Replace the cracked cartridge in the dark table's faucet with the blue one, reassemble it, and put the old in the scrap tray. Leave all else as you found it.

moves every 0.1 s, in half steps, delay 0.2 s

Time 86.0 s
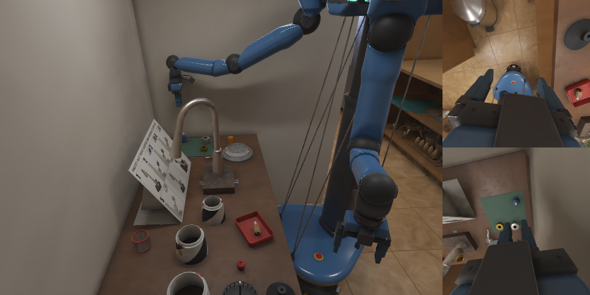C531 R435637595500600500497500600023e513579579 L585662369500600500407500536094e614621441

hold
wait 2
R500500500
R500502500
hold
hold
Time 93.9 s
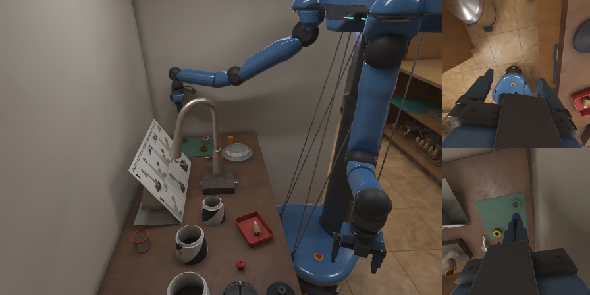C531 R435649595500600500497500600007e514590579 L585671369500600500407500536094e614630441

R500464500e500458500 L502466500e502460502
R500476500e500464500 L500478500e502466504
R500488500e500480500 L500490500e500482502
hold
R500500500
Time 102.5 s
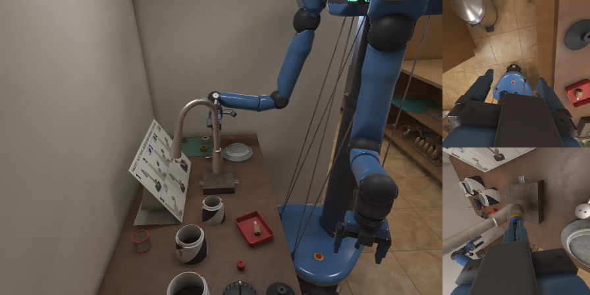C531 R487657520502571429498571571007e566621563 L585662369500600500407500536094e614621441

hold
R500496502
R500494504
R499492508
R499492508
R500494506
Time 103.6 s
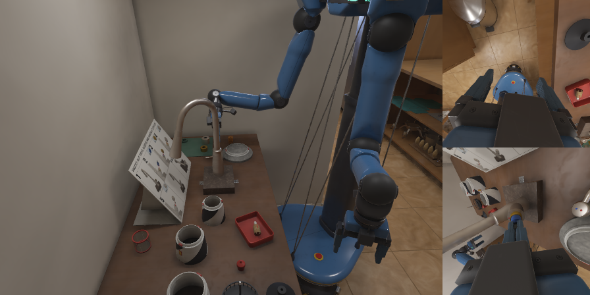C531 R487656522502571429498571571007e566621563 L585662369500600500407500536094e614621441

R500506494
R500506494
R500506494
R502504494
R502504494
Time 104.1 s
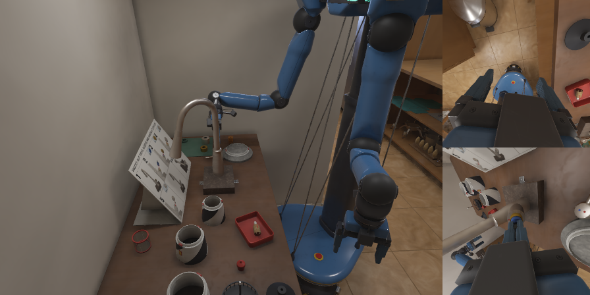C531 R487657520502571429498571571007e566621563 L585662369500600500407500536094e614621441

R502506494
R501508492 L500500500
hold
hold
hold
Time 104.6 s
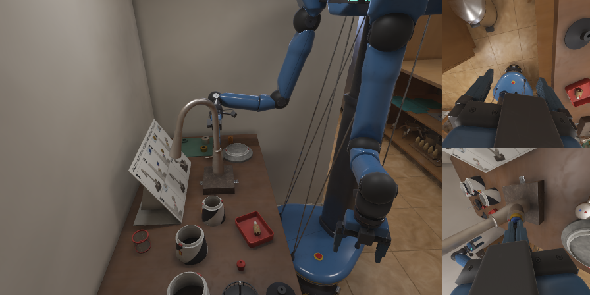C531 R487657520501570429498571570007e566621563 L585662369500600500407500536094e614621441

R502506496
R502504498
R502502500
hold
R502502500
hold
R500500500
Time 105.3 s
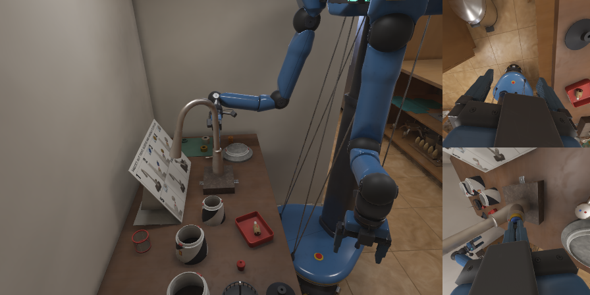C531 R488658520501571429498571571007e566621563 L585662369500600500407500536094e614621441

hold
R500500500500500500517
hold
hold
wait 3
R500500500500500500526
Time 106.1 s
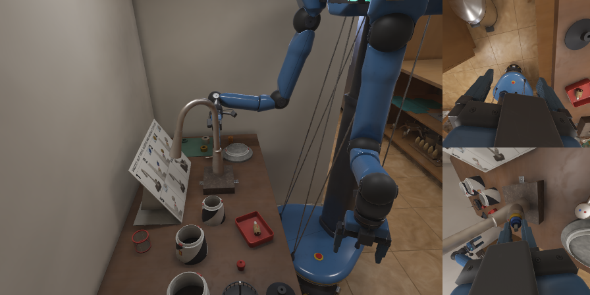C531 R488658520501571429498571570024e566621563 L585662369500600500407500536094e614621441

R500496504
R500492506
R499488510
R499488512
R499486514
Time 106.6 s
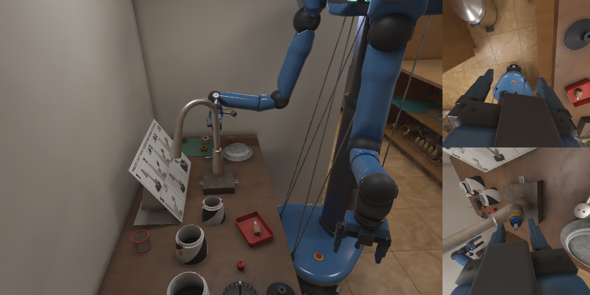C531 R487657521501571429498571571050e566621563 L585662369500600500407500536094e614621441

R499486514
R501488512
R501492508
hold
hold
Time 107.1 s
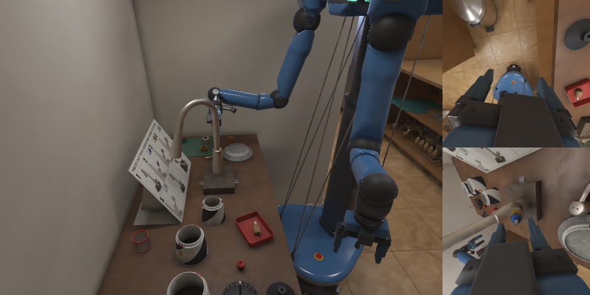C531 R487653524501571429498571571050e566621564 L585662369500600500407500536094e614621441

hold
R500496504
R499494510502500500500
R494500522508500501500
R487510533514500499500
R478524542522500500500
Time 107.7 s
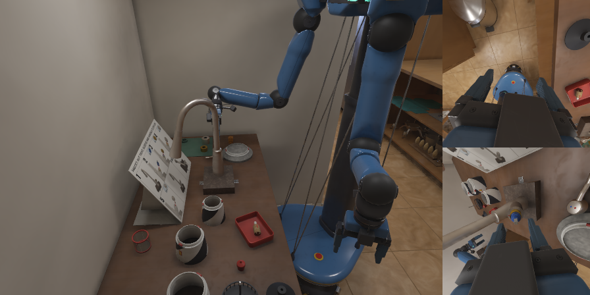C531 R487652526501572430498570572050e565620564 L585662369500600500407500536094e614621441

R472534552528500500500
R471540558532500501500
R471542558532500501500
R473542558532500501500
R473540558532500503500
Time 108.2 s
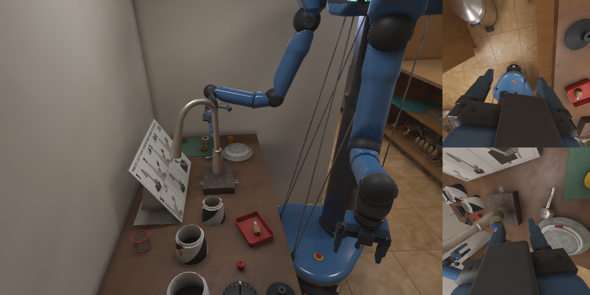C531 R480661540501586449498551586050e558618565 L585662369500600500407500536094e614621441

R473540558534500503500
R471538556534500501500
R469538554534500501500
R469538554532500501500
R474540550530500502500
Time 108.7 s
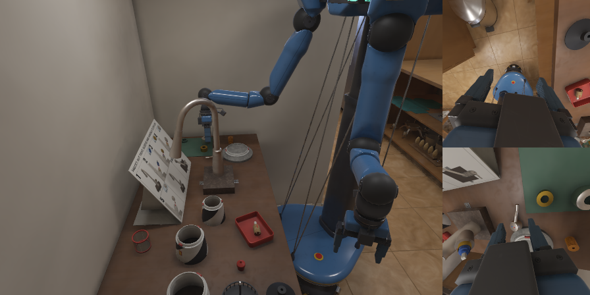C531 R472672556501597478497522597050e551615565 L585662369500600500407500536094e614621441

R478540544526500502500
R488538529516500501500
R497536516508502501500
R501526506
R502516500
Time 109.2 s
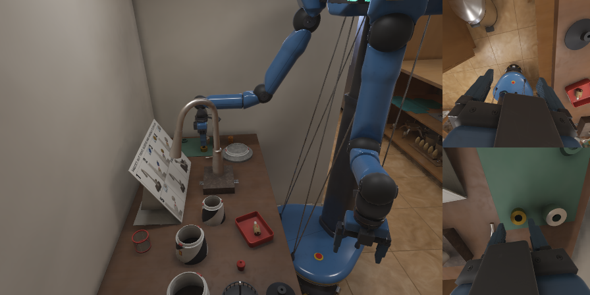C531 R467683567500600499497501600050e545612565 L585662369500600500407500536094e614621441

R500508498
R500502498
hold
hold
R498506500
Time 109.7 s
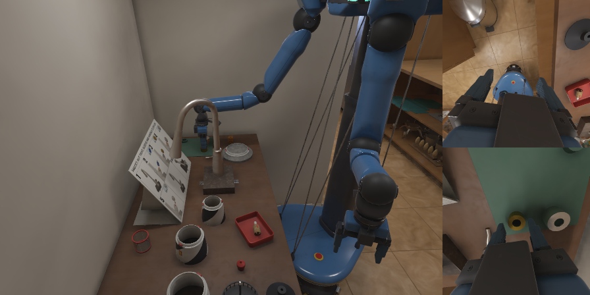C531 R467687567500600500498500600050e545612565 L585662369500600500407500536094e614621441

R494514500
R494520500
R496522500
R496520500
R498518500
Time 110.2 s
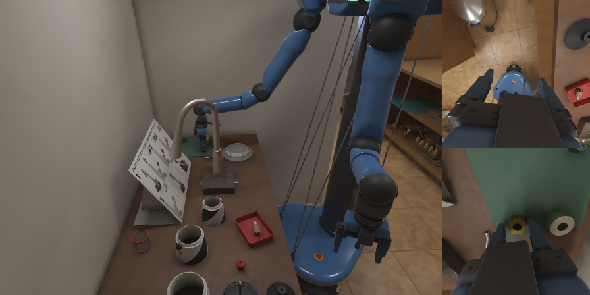C531 R466691567500600500498500600050e543611565 L585662369500600500407500536094e614621441

R500512498
R500506498
hold
hold
R500498500500500500460
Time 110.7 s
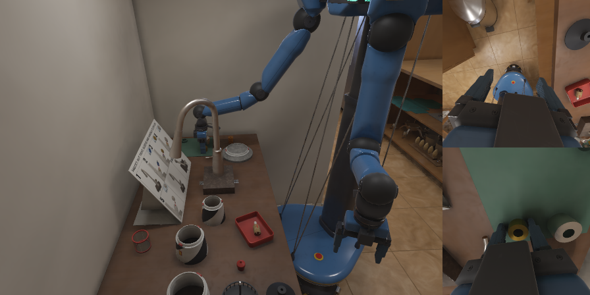C531 R465694566500600500498500600050e541610565 L585662369500600500407500536094e614621441

R500500500500500500460
R500500500500500500460
R500498500500500500460
R500498500500500500490
R500500500500500500490
R500500500500500500490
hold
